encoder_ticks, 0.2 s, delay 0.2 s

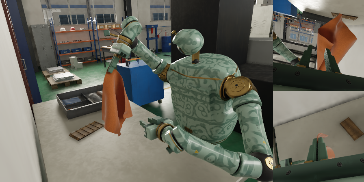R joints 151 22 -99 88 -114 108 35, 563 -92 410, 57 -5 -82, -8 -100 0, 2. L joints 54 40 -36 109 140 -67 -37, 485 54 188, -6 -99 -12, 100 -6 -1, 32. Torso joints 211. Base. Camera 868 639 570, -48 -82 -32, -85 53 -7
3769,2296,925,3048,748,3275,2441,2,2663,2507,1634,3288,3643,1289,1624,32,211,0,0,2048

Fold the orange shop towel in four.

3769,2296,925,3048,748,3274,2440,0,2663,2507,1634,3287,3644,1289,1624,32,211,0,0,2048
